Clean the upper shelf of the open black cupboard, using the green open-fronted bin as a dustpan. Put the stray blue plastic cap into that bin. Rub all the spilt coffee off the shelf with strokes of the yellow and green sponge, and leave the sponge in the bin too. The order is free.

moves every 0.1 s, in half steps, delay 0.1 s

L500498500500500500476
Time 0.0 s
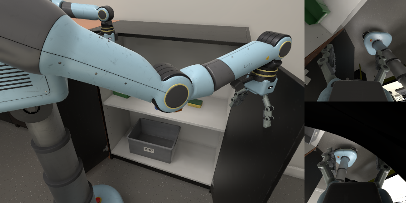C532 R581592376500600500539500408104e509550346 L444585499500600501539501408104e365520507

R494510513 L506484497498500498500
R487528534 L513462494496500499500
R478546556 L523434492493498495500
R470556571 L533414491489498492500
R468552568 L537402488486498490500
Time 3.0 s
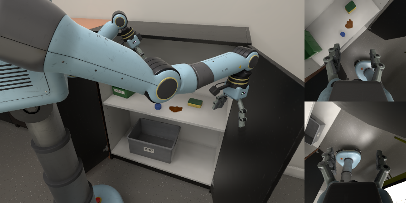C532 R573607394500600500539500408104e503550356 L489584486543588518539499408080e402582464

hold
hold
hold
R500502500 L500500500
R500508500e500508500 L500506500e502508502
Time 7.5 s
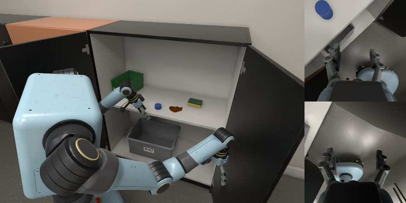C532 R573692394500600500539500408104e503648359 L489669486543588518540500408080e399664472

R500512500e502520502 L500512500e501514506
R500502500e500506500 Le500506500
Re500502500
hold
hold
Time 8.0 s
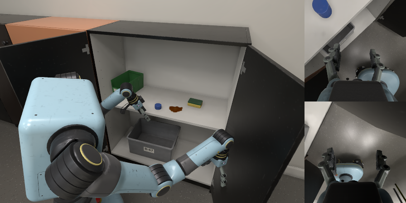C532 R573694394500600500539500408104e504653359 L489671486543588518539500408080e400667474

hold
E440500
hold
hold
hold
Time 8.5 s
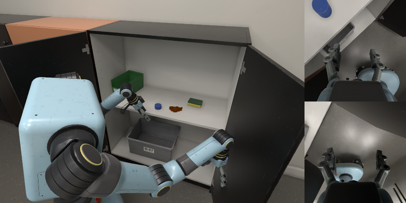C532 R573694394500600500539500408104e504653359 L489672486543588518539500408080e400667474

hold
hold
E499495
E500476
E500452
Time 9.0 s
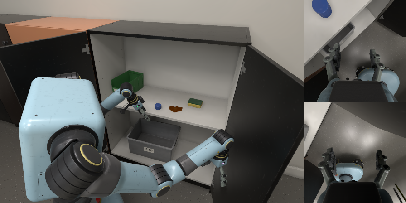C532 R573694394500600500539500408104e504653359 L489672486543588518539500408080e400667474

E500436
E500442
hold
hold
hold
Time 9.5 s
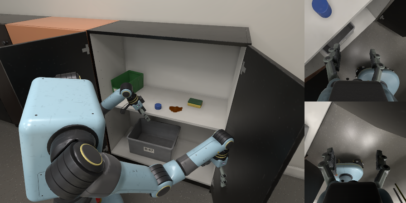C532 R573694394500600500539500408104e504653359 L489672486543588518539500408080e400667474

hold
hold
hold
hold
L510494520501500502500
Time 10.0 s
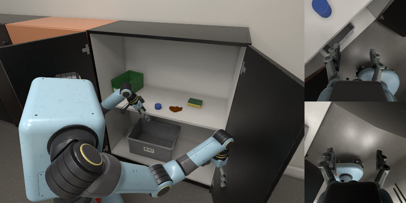C532 R573694394500600500539500408104e504653359 L489672486543588518539500408080e400667474

L521490545500500504500
L531488565498500507500
L537486576497500510500
L538484580497500510500
L537482582496500508500
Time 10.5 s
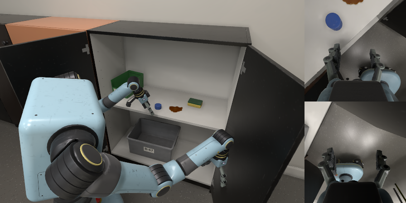C532 R573694394500600500539500408104e504653359 L496669500537591517539501408080e407662484

L535482581498500507500
L533482577498500505500
L528486562498500505500
L522490547
L512494526
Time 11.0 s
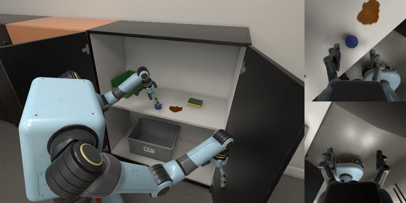C532 R573694395500600500539500408104e504653359 L505665520532594513539500408080e421654492

hold
L499498498500500500500
L499500498
hold
L500502500
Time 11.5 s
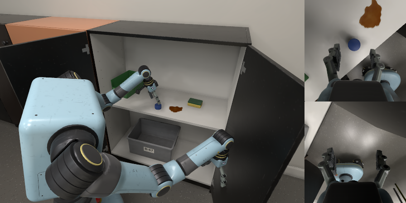C532 R573694394500600500539500408104e504653359 L506665522531594513539500408080e423652493

L507516506
L511532513
L514540514
L515540511
L514536508
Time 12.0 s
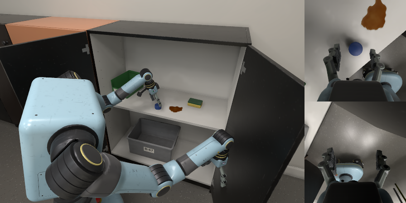C532 R573694394500600500539500408104e504653359 L508672524531594513539500408080e424654491

L510530505
L505518502
hold
hold
hold
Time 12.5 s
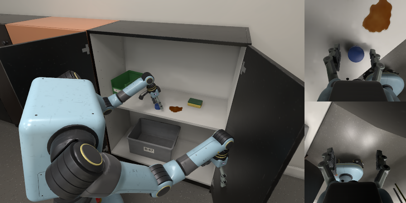C532 R573694394500600500539500408104e504653359 L510677525531594513539500408080e426656489

hold
L500498500500498500460
L500498500500500500460
L499498498500500500460
L499498498500500500464
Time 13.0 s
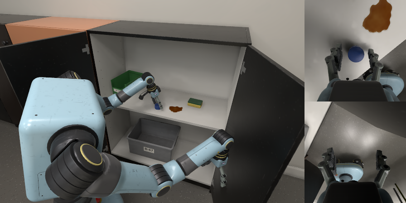C532 R573694394500600500539500408104e504653359 L510677525531594513539500408066e426656489

hold
L500500500
hold
hold
L498494501
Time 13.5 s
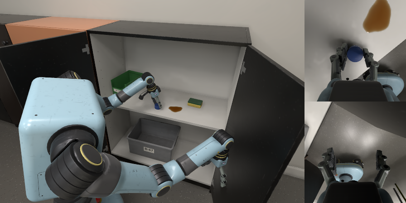C532 R573694394500600500539500408104e504653359 L510677525531594513539500408044e426656489

L493470509500496500500
L487442522500494500500
L476428543501488502500
L466426562499482503500
L458430576499478503500
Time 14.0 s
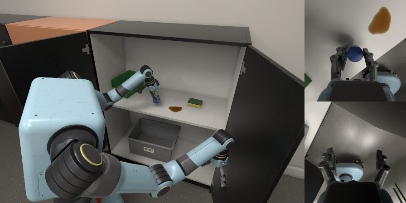C532 R573694394500600500539500408104e504653359 L507665532530594515546500411044e425651494

L454436581499476503500
L451444585499474503500
L449450587501474504500
L449454587501474504500
L448456590501472502500
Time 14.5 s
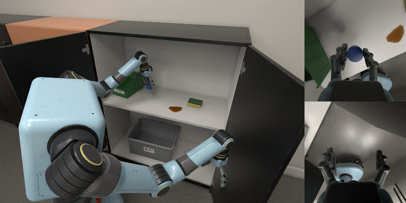C532 R573694394500600500539500408104e504653359 L494650554523595520564500423044e421636506

L446460591501472502500
L445466591503472501500
L443472592503470501500
L441478595503470501500
L440484595504470500500
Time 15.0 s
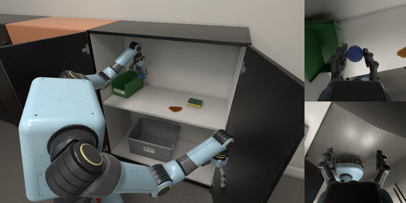C532 R573694394500600500539500408104e504653359 L478641581516596524583500445044e421621514

L439492593506470500500
L438502592506470498500
L439508589506472498500
L450512572507476497500
L463512550508482499500
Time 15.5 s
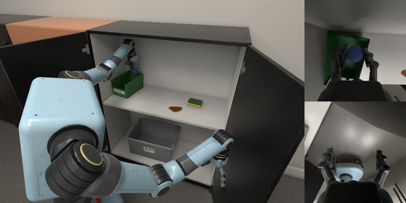C532 R573694395500600500539500408104e504653359 L463641602511595529594499466044e424612516

L480508527
hold
hold
hold
L495512487493498505500
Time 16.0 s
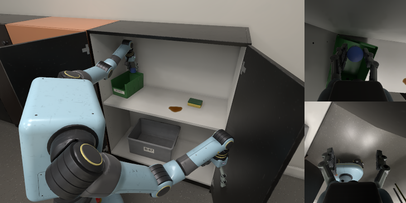C532 R573694394500600500539500408104e504653359 L460643607510594533596500471044e425609517

L489526476488496507500
L486546480488494507500
L484562487491492505500
L492574495494492502500
L499578503500494500500
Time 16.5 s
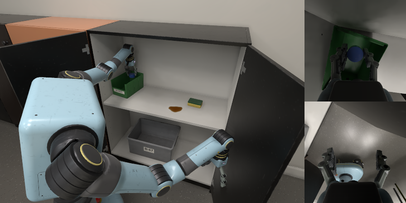C532 R573694394500600500539500408104e504653359 L457654603503597525597503476044e425611516

L505578509509494495500
L506576511514496493500
L505564509512498493500
L505550507509500495500
L503528503
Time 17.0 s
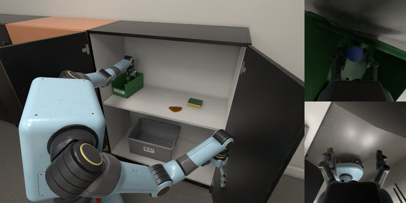C532 R573694395500600500539500408104e504653359 L458674605506594532598501480044e423620514

hold
hold
L497498499500500500517
hold
hold
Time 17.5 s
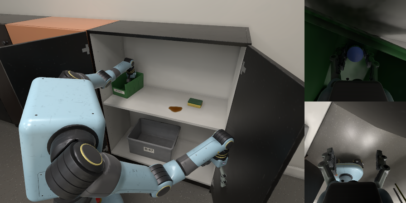C532 R573694394500600500539500408104e504653359 L458676605507594533598500479053e422622513

hold
L500494500
L500472500
L500444500498500501500
L497422499497500503500
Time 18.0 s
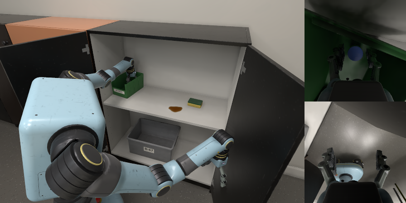C532 R573694395500600500539500408104e504653359 L458672606507594533598500479062e422622514

L497412497495502504500
L500406494495506504500
L505402490494508507500
L518404480495512508500
L537410467496520508500
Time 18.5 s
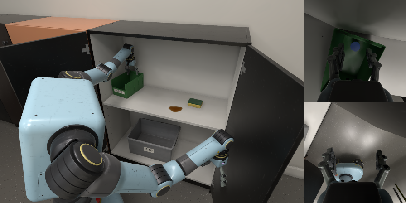C532 R573694395500600500539500408104e504653359 L460646603504596529596504474062e426610516

L557428453500526506500
L574448442504532505500
L588472437505534502500
L593488435504536500500
L595500434506536500500
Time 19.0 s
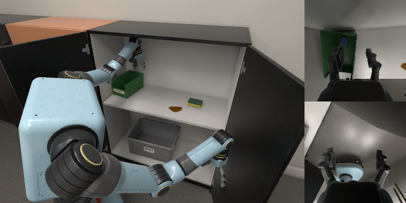C532 R573694394500600499539500408104e504653359 L477634591508595530587508451062e431613514

L595506434506536498500
L597510434505536496500
L597510434505536496500
L595512434507536495500
L596514436506534493500
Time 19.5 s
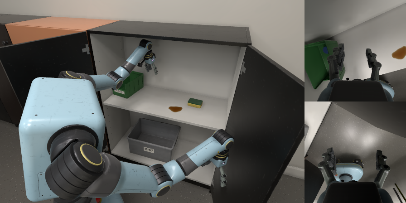C532 R573694394500600500539500408104e504653359 L502636573519593531567511427062e440622508

L596516438504534494500
L596514438504536494500
L595514439504536492500
L595514439504536492500
L595516439504536492500
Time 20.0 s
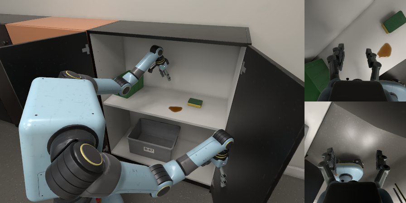C532 R573694395500600500539500408104e504653359 L530641556535590526538512408062e455627497

L596516436504536492500
L596516438505536490500
L596516438505538490500
L593516441503536490500
L588512444502534489500
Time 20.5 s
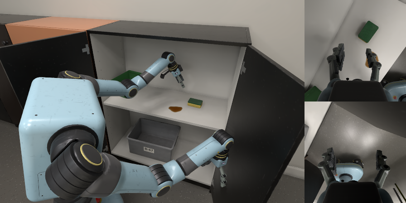C532 R573694395500600500539500408104e504653359 L553645541547587516509513401062e465626489

L567510456503528490500
L544508470504518492500
L521502488500508496500
hold
hold
